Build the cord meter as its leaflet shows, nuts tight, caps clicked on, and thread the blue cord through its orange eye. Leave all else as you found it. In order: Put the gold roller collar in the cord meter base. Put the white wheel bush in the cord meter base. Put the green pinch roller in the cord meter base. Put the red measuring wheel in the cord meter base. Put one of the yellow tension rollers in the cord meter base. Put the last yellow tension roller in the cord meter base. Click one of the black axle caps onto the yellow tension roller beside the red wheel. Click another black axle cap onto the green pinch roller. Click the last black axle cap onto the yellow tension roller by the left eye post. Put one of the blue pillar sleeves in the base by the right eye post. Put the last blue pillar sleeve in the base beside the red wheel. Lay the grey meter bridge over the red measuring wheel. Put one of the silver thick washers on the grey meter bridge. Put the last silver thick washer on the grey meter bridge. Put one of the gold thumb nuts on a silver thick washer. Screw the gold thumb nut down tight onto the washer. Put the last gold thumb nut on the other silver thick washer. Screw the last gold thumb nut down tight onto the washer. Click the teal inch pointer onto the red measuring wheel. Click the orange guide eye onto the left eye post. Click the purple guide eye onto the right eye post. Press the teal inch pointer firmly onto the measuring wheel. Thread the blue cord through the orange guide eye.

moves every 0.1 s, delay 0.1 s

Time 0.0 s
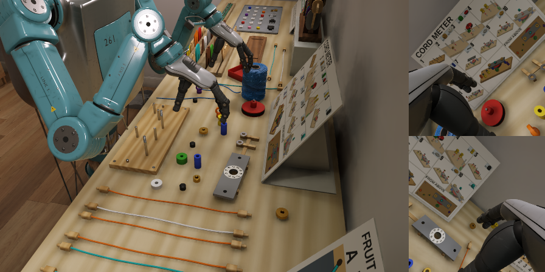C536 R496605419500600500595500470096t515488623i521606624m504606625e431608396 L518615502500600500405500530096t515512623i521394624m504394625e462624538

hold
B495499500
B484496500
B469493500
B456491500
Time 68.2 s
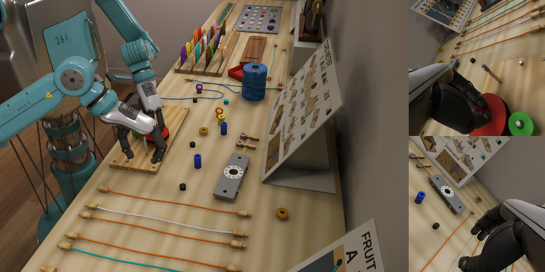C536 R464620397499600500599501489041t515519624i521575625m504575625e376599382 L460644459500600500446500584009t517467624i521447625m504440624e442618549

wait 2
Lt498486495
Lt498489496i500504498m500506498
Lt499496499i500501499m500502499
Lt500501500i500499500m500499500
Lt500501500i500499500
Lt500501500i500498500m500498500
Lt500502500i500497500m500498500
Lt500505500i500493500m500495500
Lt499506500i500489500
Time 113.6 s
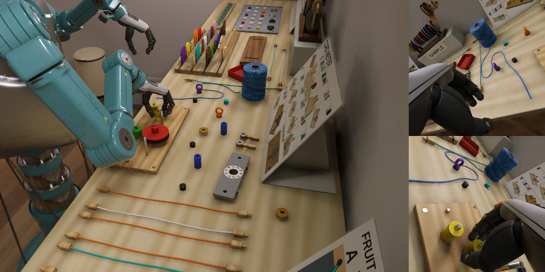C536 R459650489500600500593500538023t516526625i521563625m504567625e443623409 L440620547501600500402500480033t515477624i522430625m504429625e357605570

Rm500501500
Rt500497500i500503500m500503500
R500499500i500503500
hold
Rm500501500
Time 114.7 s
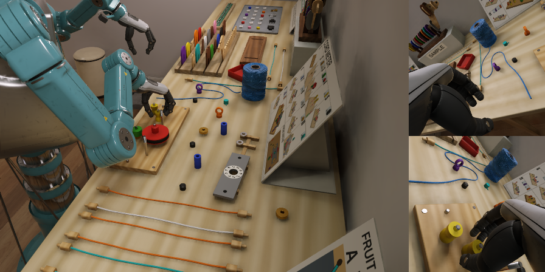C536 R459650489500600500593500538032t515523624i521570625m504571625e443623409 L440620547501600500402500480033t515477624i522430625m504429625e357605570

R500488500
R500481500
R501476500t500498500i500503500m500502500
R505473501500498500500t500495500i500505500m500505500
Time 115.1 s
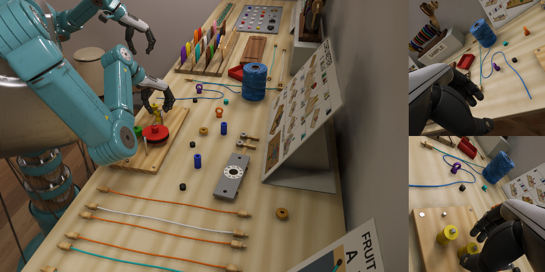C536 R459645489500600500593500538032t515523624i521570625m504571625e444622411 L440620547501600500402500480033t515477624i522430625m504429625e357605570

R510472502500496500500t500498500i500502500m500502500
R518476504500493500500t500494500i500506500m500506500
R524480505500490500500t500498500i500502500m500502500
R524484505500490500500t500493500i500507500m500507500
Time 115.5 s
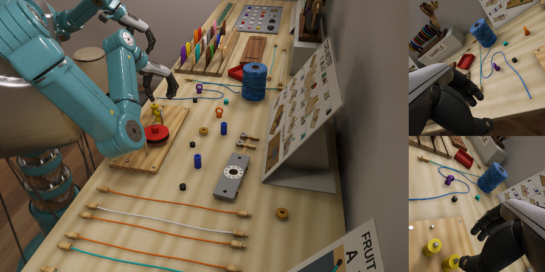C536 R464634490500600500590499543041t515519624i521575625m504575625e449619414 L439620547501600500402500480033t515477624i522430625m504429625e357605570

R521487505500492500500t500489500i500510500m500510500e517488499
R515491504500494500500t500488500i500512500m500512500
R510494502500496500500
R505497501500498500500
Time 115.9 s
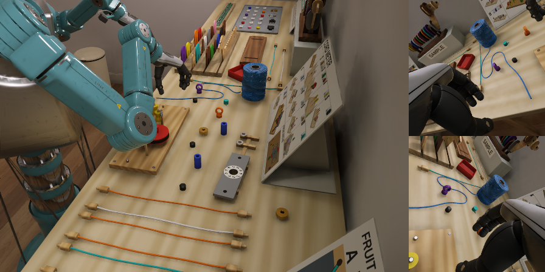C536 R472628492500600500584500554062t515508625i521586626m504586625e456614414 L440620547501600500402500480033t515477624i522430625m504429625e357605570

hold
hold
hold
B500500496
B499501483
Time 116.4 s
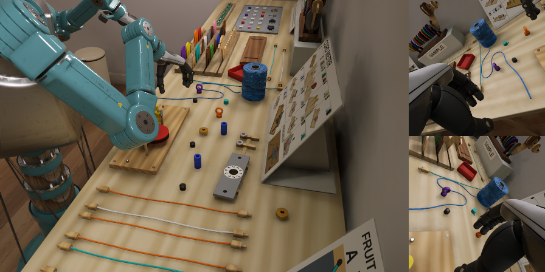C536 R474627493500600500583500556070t515505625i521589626m504589625e457614414 L439620547501600500402500480033t515477624i522430625m504429625e357605570

B499502466
B498502451
B498503442
B498503438
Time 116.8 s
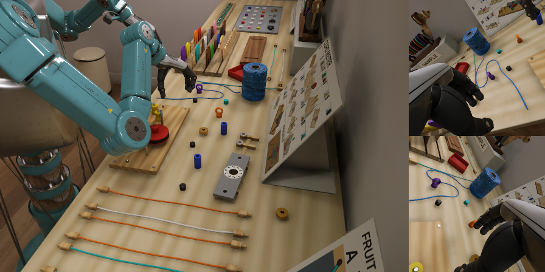C536 R476627483500600500588500548070t515505625i521589626m504589625e452614406 L447620540500600499401500490033t515477624i522430625m504429625e368605571

R500500500 B498503441
B498502451
B498502465
B499501482
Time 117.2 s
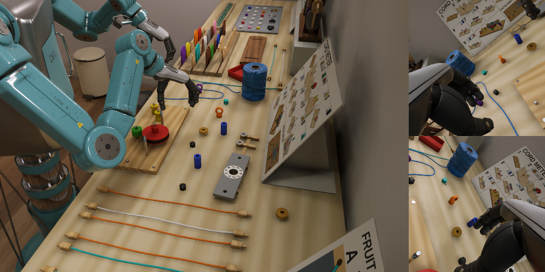C536 R478628464500600500595500531070t515505625i521589626m504589625e441614393 L460620525500600500400500508033t515477624i522430625m504429625e387605570

hold
hold
hold
hold
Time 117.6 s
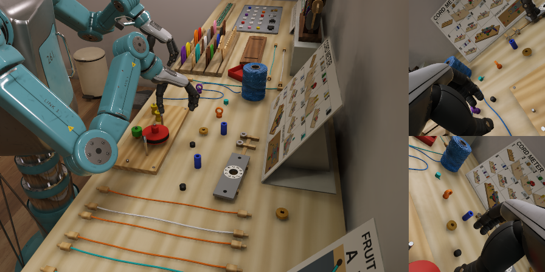C536 R478628460500600500596500528070t515505625i521589626m504589625e438614391 L462620522500600499401500511033t515477624i522430625m504429625e390605570

hold
Rt500499500i499501500m500498500
Rt500495500i498505500m500484495
Rt500489500i496511500m501463478
Rt500486499i495514499m502460460
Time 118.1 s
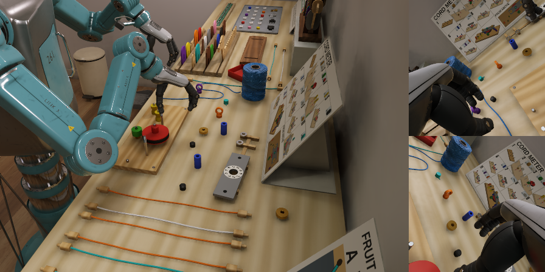C536 R478628460500600500596500528069t515502625i520593626m504578622e438614391 L462620522500600499401500511033t515477624i522430625m504429625e390605570

Rt500489498i496510498m502474458
Rm501491473
Rm500499490
Rm500500496
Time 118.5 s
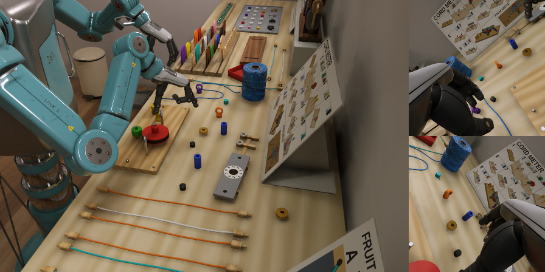C536 R478628460500600500596500528071t515489623i515605624m506544577e438614391 L462620522500600499401500511033t515477624i522430625m504429625e390605570

hold
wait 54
R502503499500499500500t500505502i500496502
R504505498t501508502i500493502
R507509497500498500500t500512501i500489501
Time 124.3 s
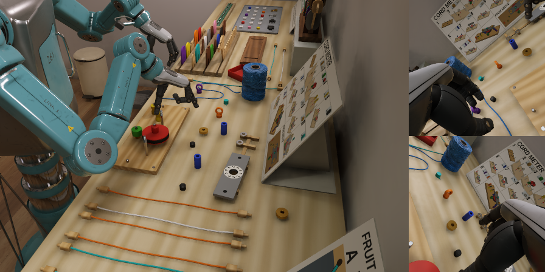C536 R478628460500600500596500529068t515490624i515603625m506544574e438614391 L462620522500600499401500511033t515477624i522430625m504429625e390605570

R508511497500497500500t500512500i500489500
R510513497500497500500t500510500i500492499
R511515496500496500500t500511500i500491500
R511516496500496500500t500513500i500488500
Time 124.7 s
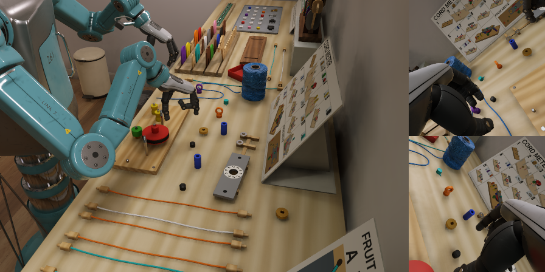C536 R482633459500600500594500533047t515505625i515589625m506544574e437614388 L462620522500600499401500511033t515477624i522430625m504429625e390605570

R511516496500497500500t500511500i500489500
R510516496500497500500t500510500i500489500
R508516497t500509500i500490500
R505518497501499500500t500507500i500495500
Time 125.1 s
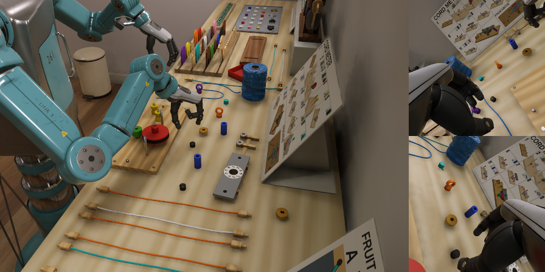C536 R487640457500600499593500538026t515518625i515575626m506544574e437614385 L462620522500600499401500511033t515477624i522430625m504429625e390605570

R504519498t500503500i500496500
R503517499t500500499i500497499
R502514500t500504499i500492499m500500499
R501510500t500502500i500498500m500499500
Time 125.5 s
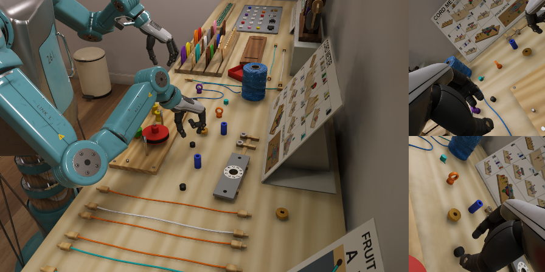C536 R488648457500600500593500538019t515523624i516569625m506544574e434615383 L462620522500600499401500511033t515477624i522430625m504429625e390605570

R500507500t500506499i500496499m500500499
R500504500t500499500i499503500m500500501
hold
hold
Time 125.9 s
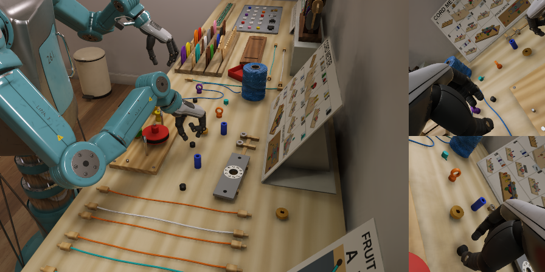C536 R488650457500600500593500538014t515526624i515567625m506544574e433616383 L462620522500600499401500511033t515477624i522430625m504429625e390605570

hold
R501501499
R501503499
R501505500
R500507500
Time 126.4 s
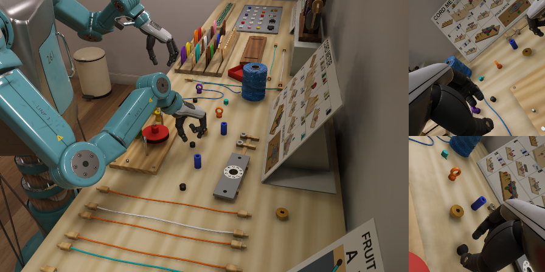C536 R489651456500600500593500538017t515524624i515569625m506544574e433616383 L462620522500600499401500511033t515477624i522430625m504429625e390605570

R500508500
R500508500
R500508500
R500507500
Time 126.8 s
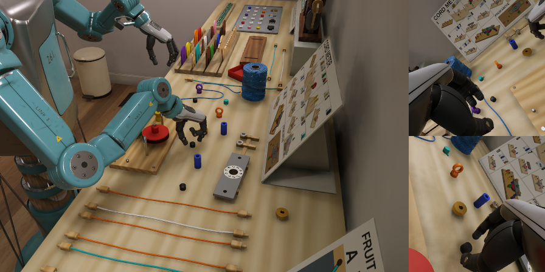C536 R489654456500600500593500538017t515524624i515569625m506544574e432617383 L462620522500600499401500511033t515477624i522430625m504429625e390605570

R500505500
R500503500
hold
hold
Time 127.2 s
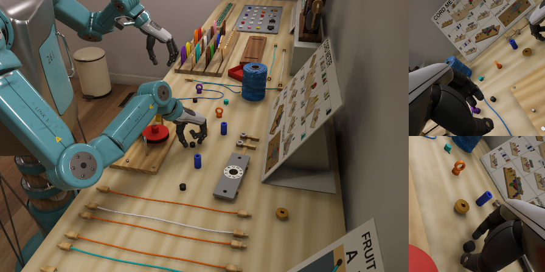C536 R489656457500600500593500538017t515524624i515569625m506544574e432617383 L462620522500600499401500511033t515477624i522430625m504429625e390605570

hold
R500500500t500504500i500496500
hold
Ri500496500
Rt500503500i500496500
Rt500503500i500496500
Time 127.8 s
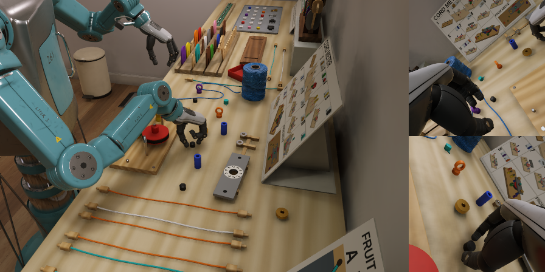C536 R489656457500600500593500538011t515528624i515565625m506544574e431617383 L462620522500600499401500511033t515477624i522430625m504429625e390605570

Ri500496500
Rt500503500i501495500
Rt500503500i501495500
Rt500499500i500499500
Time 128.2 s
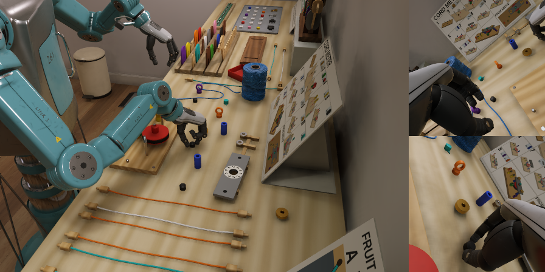C536 R489656457500600500593500538006t515531624i516561626m506544574e431617383 L462620522500600499401500511033t515477624i522430625m504429625e390605570

Rt500505499i500494498m500500499
Rt501513496i502488495m500500497
Rt502518494i503484493
Ri503485494m500500497
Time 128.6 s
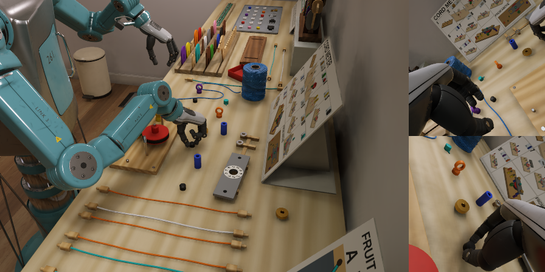C536 R489656457500600500593500538004t515532624i516558625m506544573e432617383 L462620522500600499401500511033t515477624i522430625m504429625e390605570

Rt501517494i502484494m500500497
Rm500500497
Rm500500497
hold
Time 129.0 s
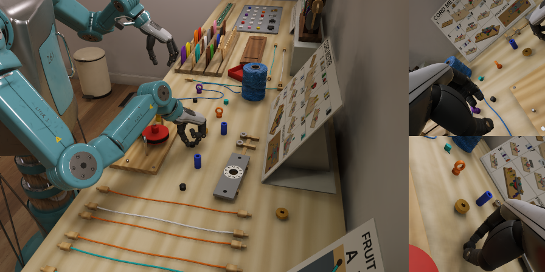C536 R489656457500600500593500538004t515533623i516559625m506544569e431617383 L462620522500600499401500511033t515477624i522430625m504429625e390605570

Rt502516495m500500497
hold
Rm500500497
hold
Ri503484494m500500497
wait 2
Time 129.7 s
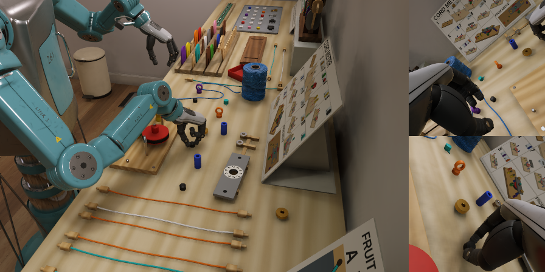C536 R489656457500600500593500538004t515533624i516559625m506544565e431617383 L462620522500600499401500511033t515477624i522430625m504429625e390605570

R500495500
R499489500
R500482500
R499477502e510494500
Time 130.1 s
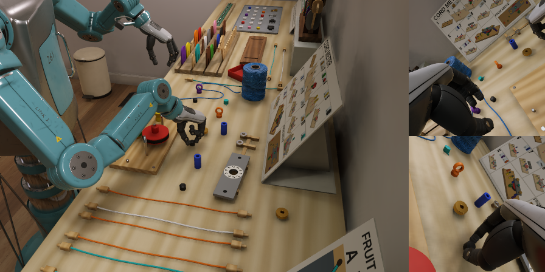C536 R489654456500600500593500538004t515533624i516559625m506544563e432617383 L462620522500600499401500511033t515477624i522430625m504429625e390605570

R498475507
R496476513
R493479520
R490482525
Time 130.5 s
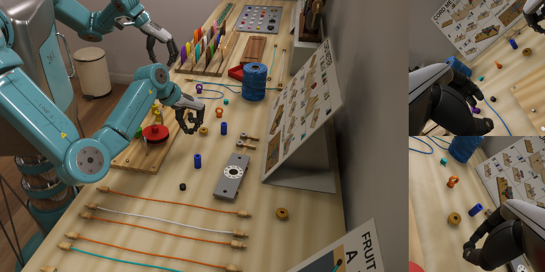C536 R488644459500600500593500538004t515533624i516559625m506544563e436615385 L462620522500600499401500511033t515477624i522430625m504429625e390605570

R490483527
R490484526
R488486525
R486488524
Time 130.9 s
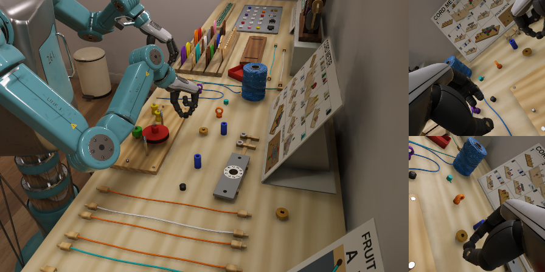C536 R484637470500600500593500538004t515533624i516559625m506544563e439614396 L462620522500600499401500511033t515477624i522430625m504429625e390605570

R481492521
R476497519500499500500
R473499517
R472500516
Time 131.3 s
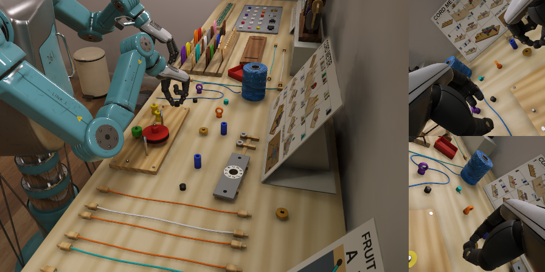C536 R475633479500600500592500538004t515533624i516559625m506544563e438615404 L462620522500600499401500511033t515477624i522430625m504429625e390605570

R472501516
R474502516e493502513
R480507511
R487513506
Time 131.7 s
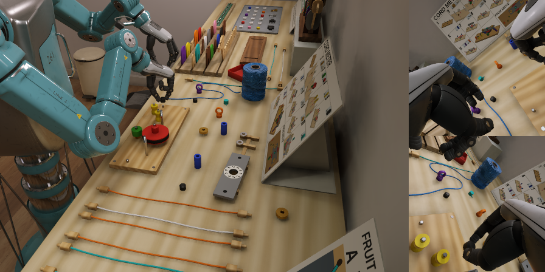C536 R464633486500600500592500539004t515533624i516559625m506544563e434617410 L462620522500600499401500511033t515477624i522430625m504429625e390605570

R494514502
R498510501
R499506500
hold
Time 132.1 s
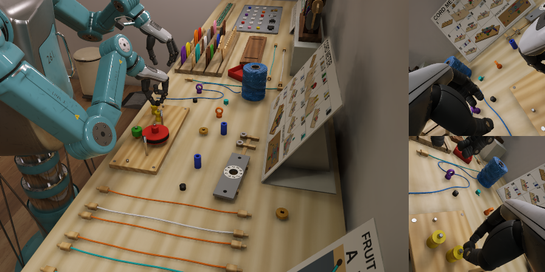C536 R460638487500600500592500539004t515533624i516559625m506544563e432618410 L462620522500600499401500511033t515477624i522430625m504429625e390605570

R500500500
hold
Rt503517494m500501500
R500502500
R500504500
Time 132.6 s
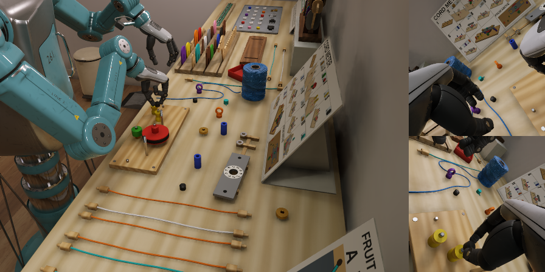C536 R460639487500600500592500539004t516533624i516559625m506544563e431618410 L462620522500600499401500511033t515477624i522430625m504429625e390605570

R500505500
R500504500
R500504500
R501504499
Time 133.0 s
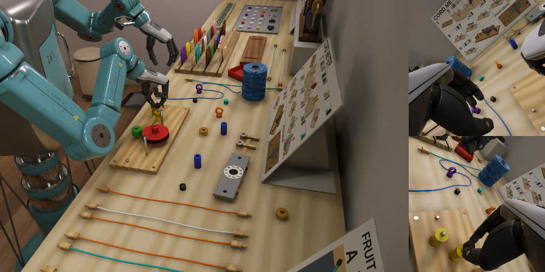C536 R460641488500600500592500539004t517533624i516559625m506545563e431619410 L462620522500600499401500511033t515477624i522430625m504429625e390605570

R501503499
R500502500
hold
R500501501
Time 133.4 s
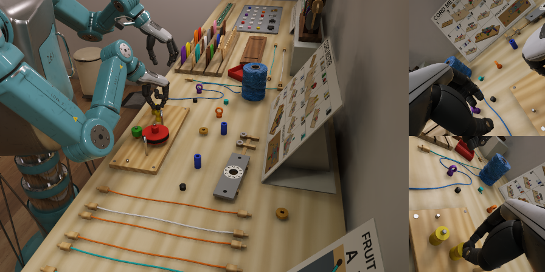C536 R460642487500600500592500539004t517533624i516559625m506545563e430619409 L462620522500600499401500511033t515477624i522430625m504429625e390605570

R500501500
R500501500
R500501500
R500501500
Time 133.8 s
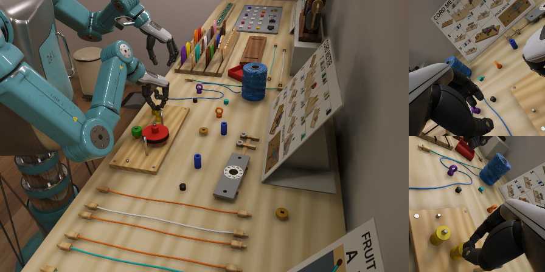C536 R460642487500600500592500539004t517533624i516559625m506545563e430619409 L462620522500600499401500511033t515477624i522430625m504429625e390605570

R500501500
R500502500
hold
R500501500
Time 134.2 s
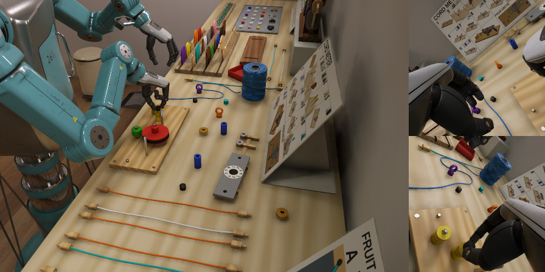C536 R460643487500600500592500539004t517533624i516559625m506545563e430619409 L462620522500600499401500511033t515477624i522430625m504429625e390605570

R500501500
hold
R500501500
R500501500t501516495
